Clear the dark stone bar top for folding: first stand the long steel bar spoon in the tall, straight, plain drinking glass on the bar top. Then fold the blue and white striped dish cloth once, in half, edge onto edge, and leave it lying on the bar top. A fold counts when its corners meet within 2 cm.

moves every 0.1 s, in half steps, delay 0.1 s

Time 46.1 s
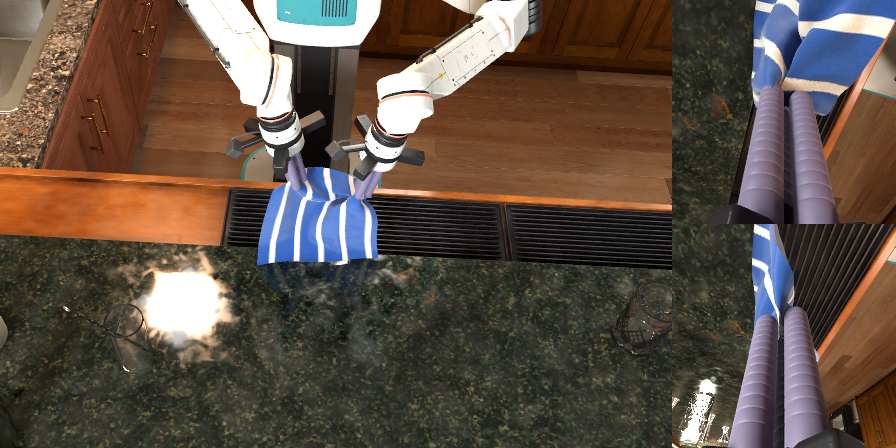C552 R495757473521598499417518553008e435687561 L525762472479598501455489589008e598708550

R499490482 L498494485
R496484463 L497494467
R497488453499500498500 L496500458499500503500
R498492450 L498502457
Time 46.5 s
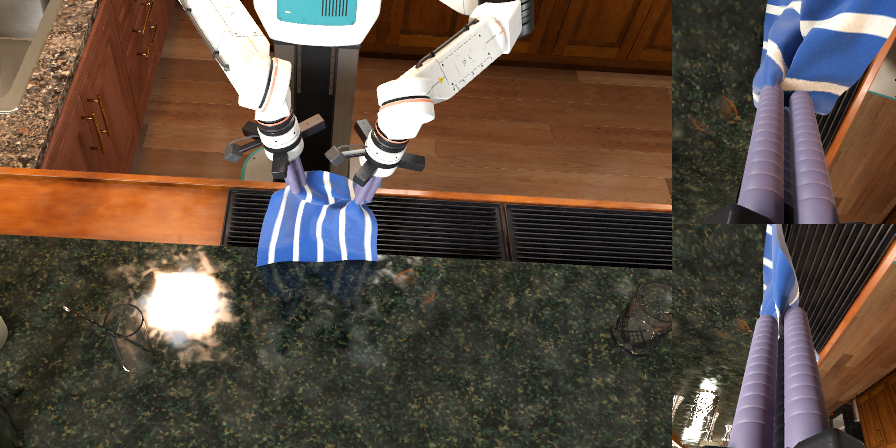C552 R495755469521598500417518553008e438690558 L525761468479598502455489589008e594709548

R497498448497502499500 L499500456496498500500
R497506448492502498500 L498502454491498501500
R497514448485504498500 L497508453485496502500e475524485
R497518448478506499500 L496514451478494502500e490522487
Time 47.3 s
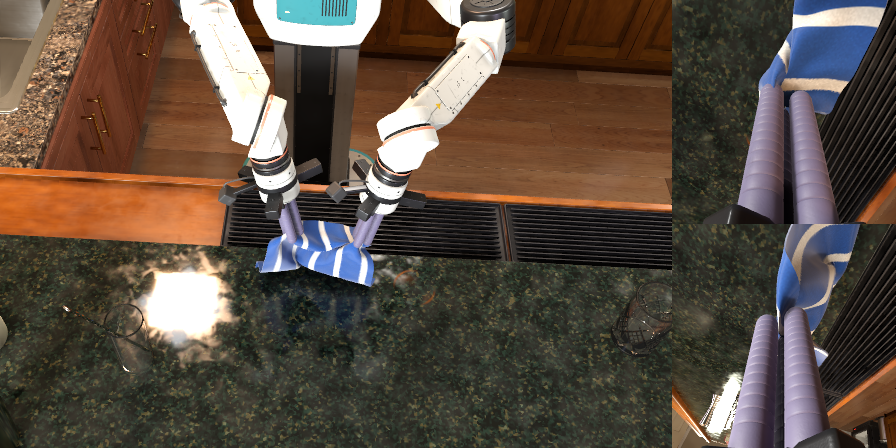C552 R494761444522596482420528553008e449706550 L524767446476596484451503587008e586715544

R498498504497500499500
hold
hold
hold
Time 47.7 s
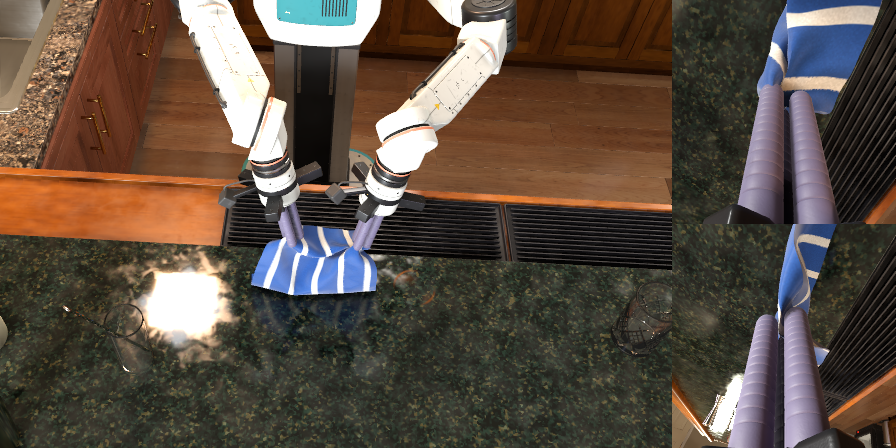C552 R494761443522596481420529553008e449706550 L524767446477596482451504587008e587715544

hold
L499498503
hold
hold
hold
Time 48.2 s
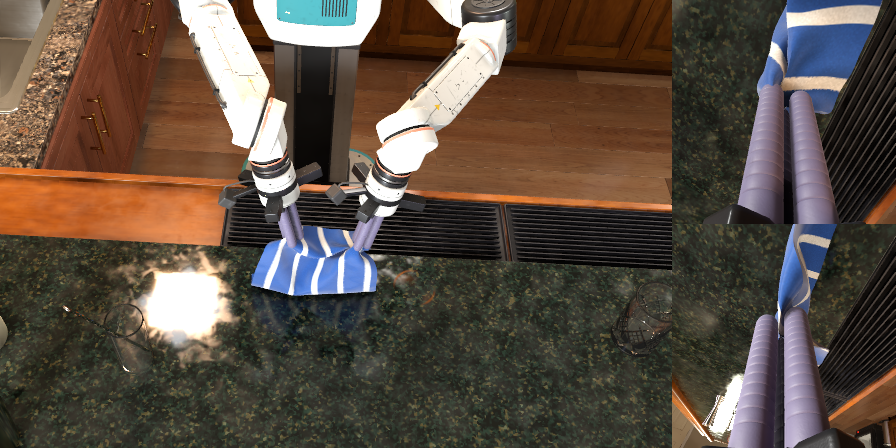C552 R494761443522596481420529553008e449706550 L524768446477596482451504587008e587715544

hold
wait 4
R498516492496500500500 L497516488496500500500
R495532480491502501500 L496536470493498500500
R494546475491502501500 L493548465493498500500
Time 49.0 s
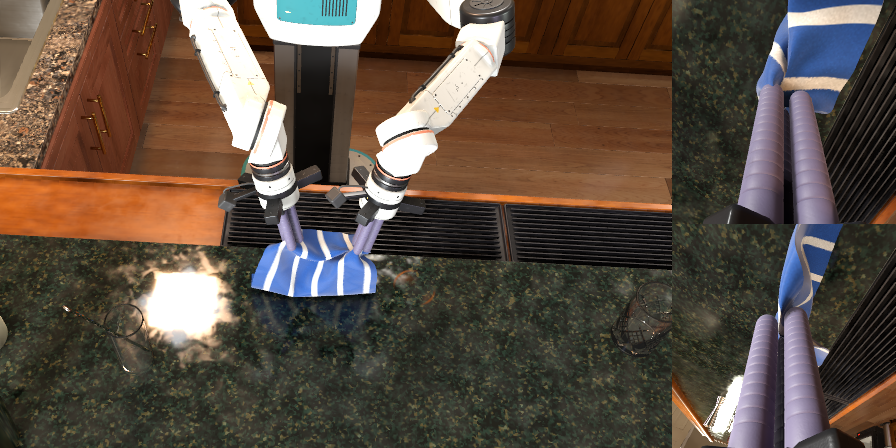C552 R494764441522595479420530552008e449707549 L524770443476595480451506587008e586716544

R491546477492502502500 L490550468492498498500
R489550490 L492550475
R490548503501500502500 L491550482499500498500
R490552518508498505500 L492546491504502495500
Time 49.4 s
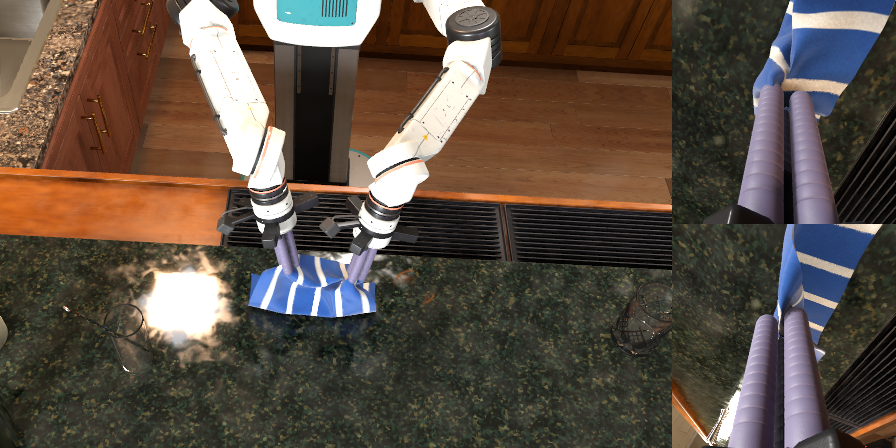C552 R492775436520595475420531552008e449712547 L522782436478595477450509586008e580722541

R490552527510498508500 L490544499509502492500
R492548537510498508500 L493536511511502491500
R492538542511498507500 L495526522508502490500
R495528543510498505500 L500514528508500493500
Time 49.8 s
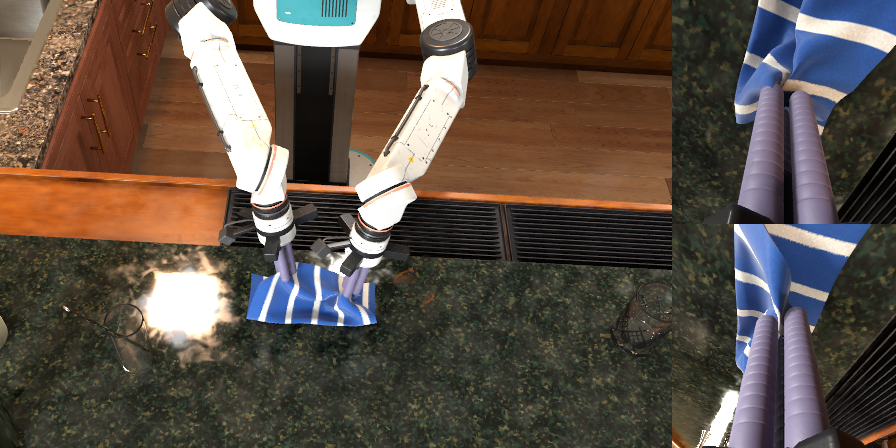C552 R491787441516597482418523553008e448715546 L521792436483597484452506588008e569728539

R499522538509498504500 L500506528509500495500
R500510523507500503500 L501502518
R499502510
L501498506502502499500
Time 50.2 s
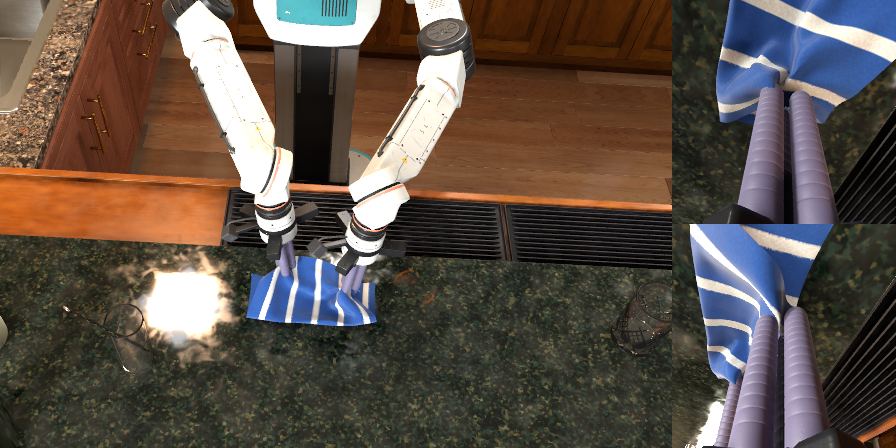C552 R491790447513598488417518553008e446714547 L520793439486598488452503588008e568729538

hold
hold
hold
hold
hold
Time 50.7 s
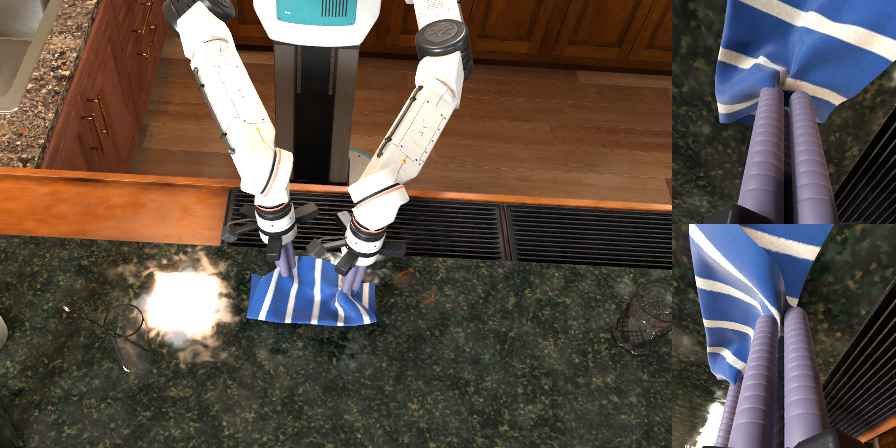C552 R491791447513598488417517553008e447714547 L521793439486598489453503588008e567729538

L503500505
hold
hold
L499498505
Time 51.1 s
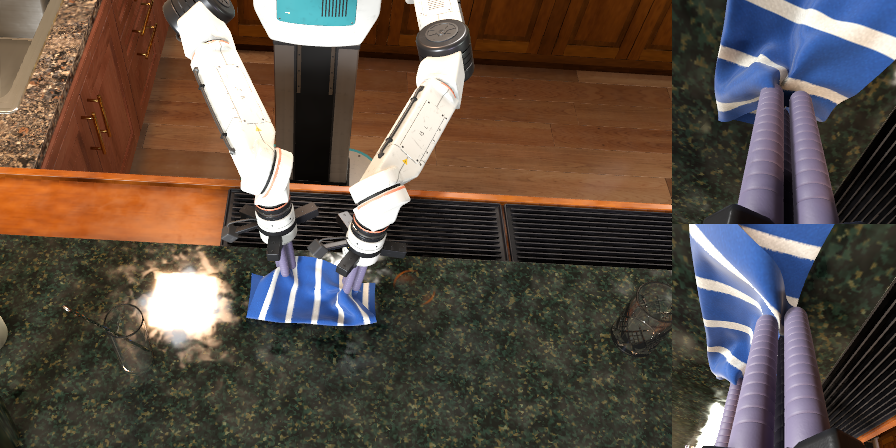C552 R491791447513598488417517553008e447714546 L521794439486598489453503588008e567729538

hold
hold
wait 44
R496500505
R486508504499500503500 L498504504496498493500e481516495
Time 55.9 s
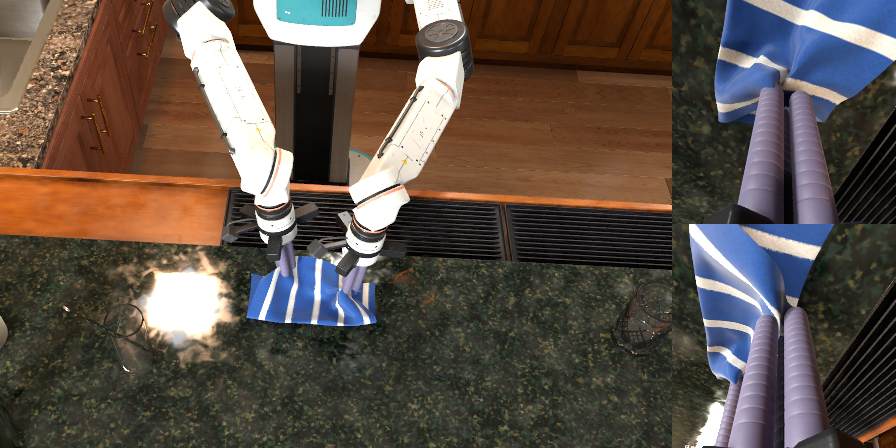C552 R491791447513598488417517553008e447714546 L521794439486598489453503588008e567729538

R476516503499500505500 L497510502493498485500
R478524502500500507500 L498516501493500481500
R484530500500500507500 L499516498492500484500
R493530500499500505500 L499518498495498487500
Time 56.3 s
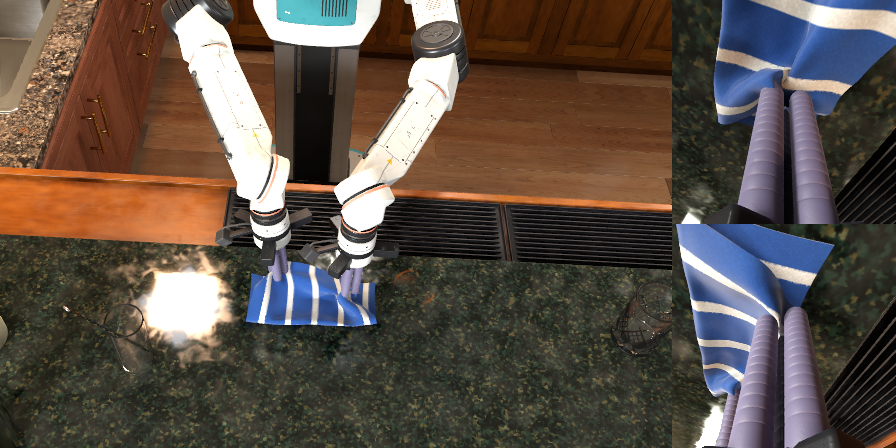C552 R487795447509599488417514553008e446716546 L520797439496599485453511588008e565730538

R496526498499500505500 L504518500496498489500
R497520499 L503514501
R498514501 L501510502
R498506504 L501508502
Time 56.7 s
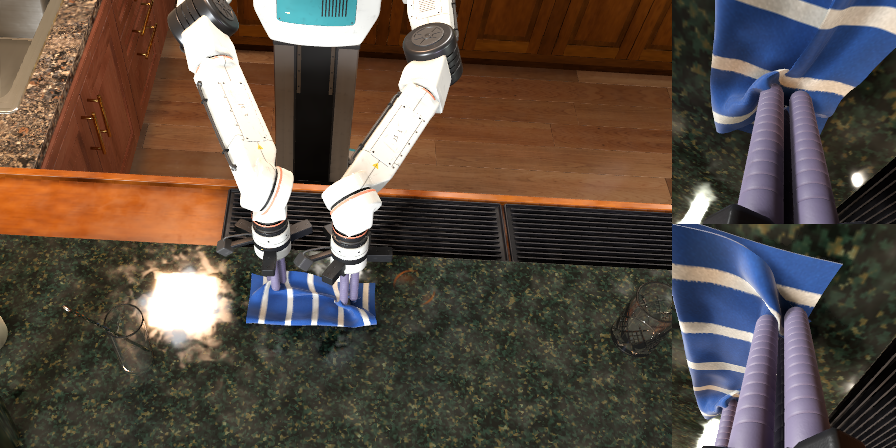C552 R486801445506599488416512553008e448720545 L521801437503598483453517587008e561731538

R498506504500500500512 L502504503500500500511
R492504502500500504500 L506502506500500496500
R488502500501500509524 L511502503499500491522
R487502498501500509500 L514500503499500491500
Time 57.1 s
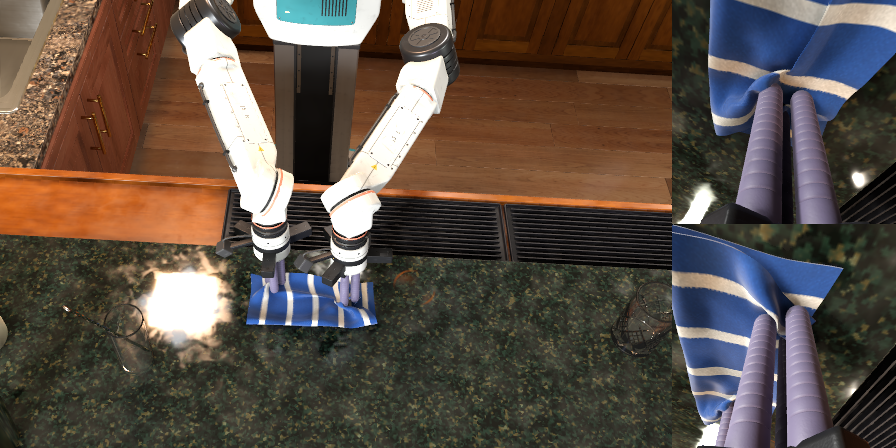C552 R485801445504599488416510553020e449722545 L521801437505598483454518587019e560732538

R487502498500500507513 L515502505500500493511
R485502498 L516502504500500496500
R486502499501500502512 L515502505499500498511
R485502498 L516502504
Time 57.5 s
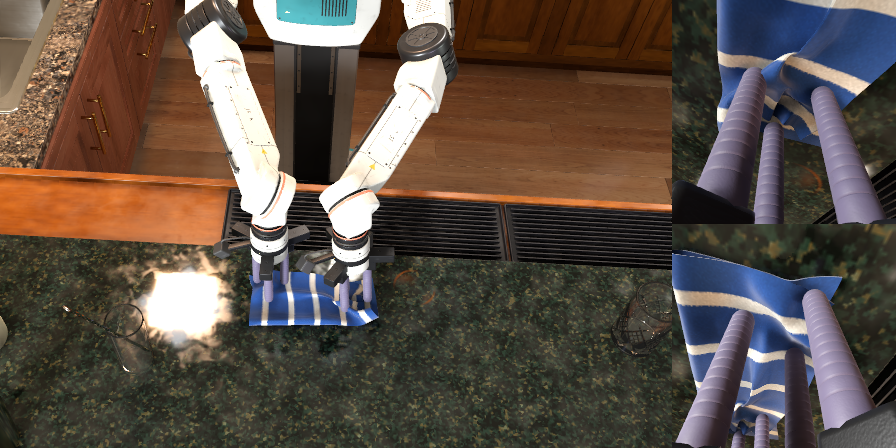C552 R482801443500599488416506553049e452724545 L524801437509598482454520587046e559732538

R487502498 L514502503
R489502502 L511502503
hold
hold
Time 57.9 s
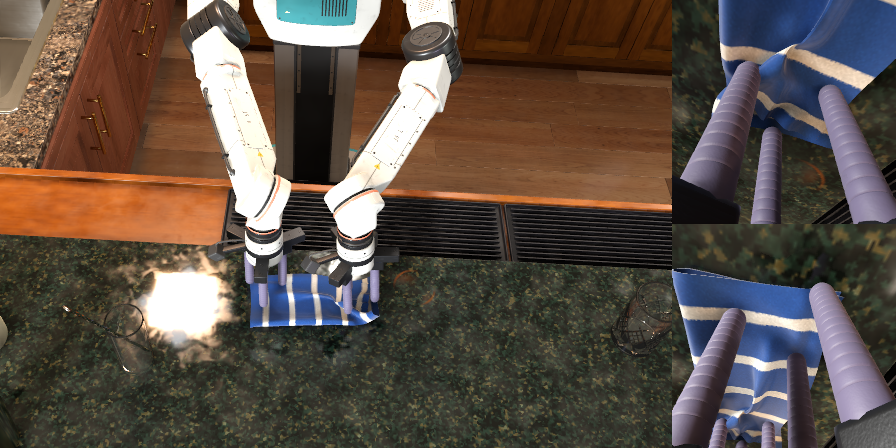C552 R481801442500599489416506553056e454727544 L526801437509598482454520587052e561731538

hold
hold
L506500506
L505500509
L504500511499496498500
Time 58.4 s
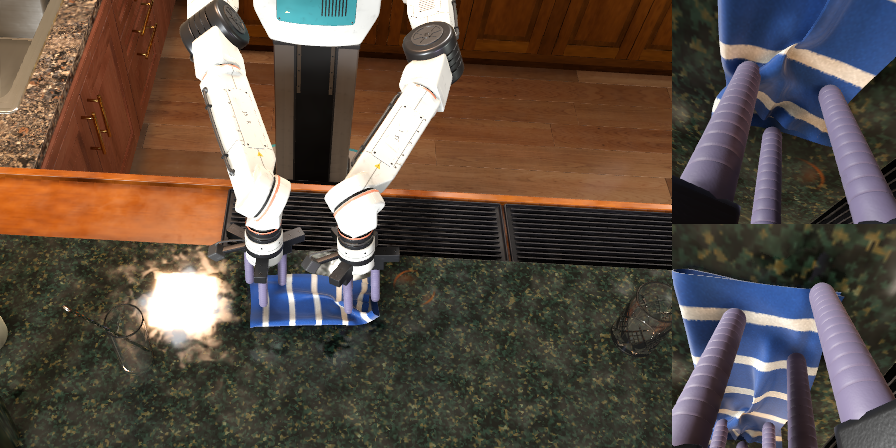C552 R481801442500599489416506553056e453727544 L526801437509598482454520587051e562731538

L505500513499494498500
L505498516500494500500
L505498516500494500500
L503490512
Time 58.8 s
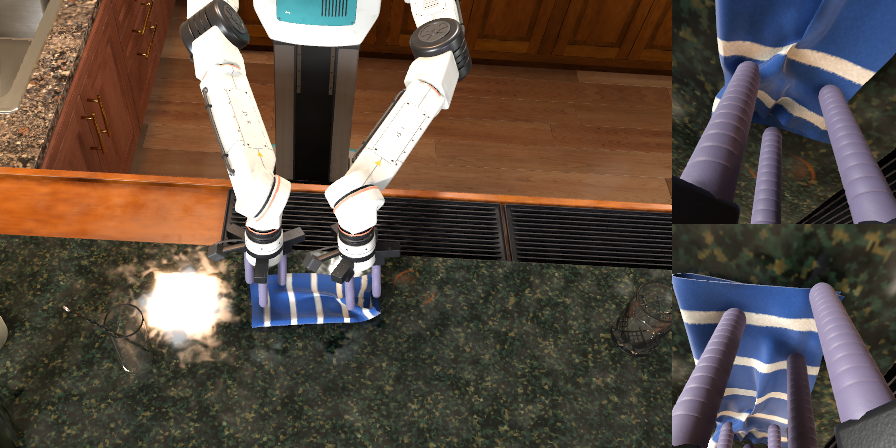C552 R481801442500599489416506553056e453727544 L527801439510598482451520585052e565729538

L499480510
L499466510
L500458512e497494499
L501470509
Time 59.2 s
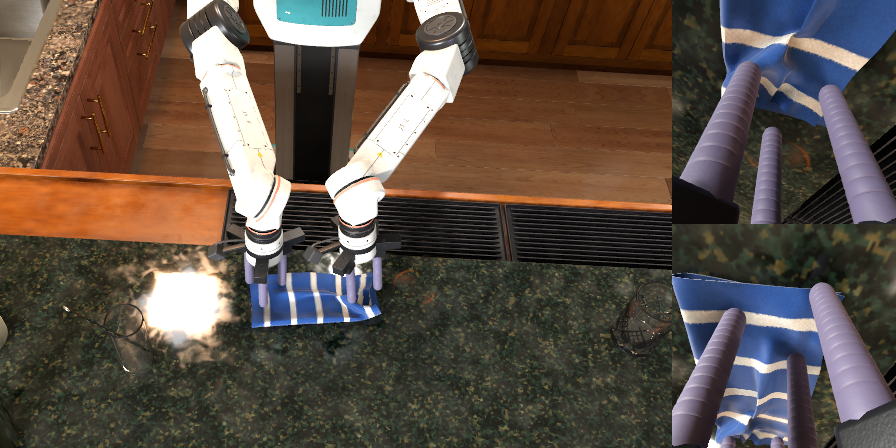C552 R480801442499599489416506553056e453727544 L527796441511598482450521584052e567725539

hold
hold
hold
hold
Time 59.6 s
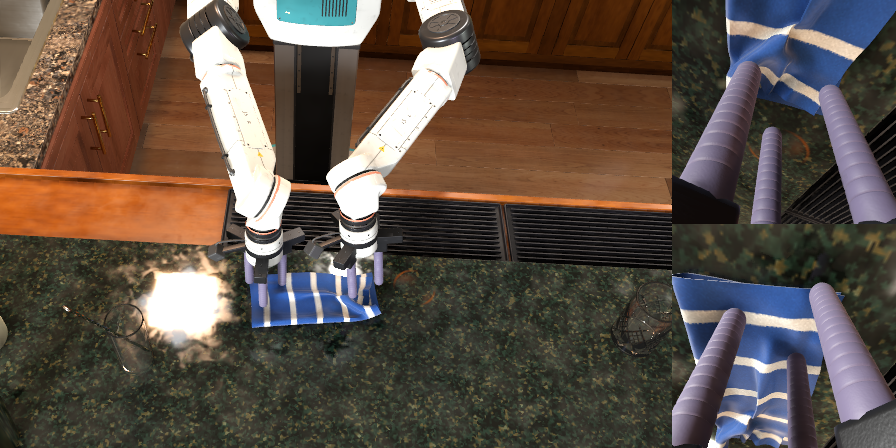C552 R480801442499599489416506553056e453727544 L527794441510598482450520584052e568724539

hold
L499498503
L498498501
hold
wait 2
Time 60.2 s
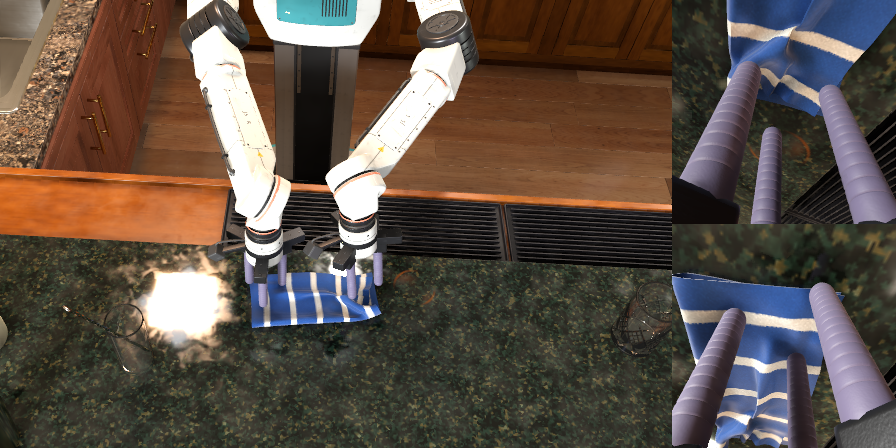C552 R480801442499599489416506553056e453727544 L527794441510598483450520584052e568724539

L505498504504492511480
L510498505507484524500
L512500504509482527500
L509502507510482529500
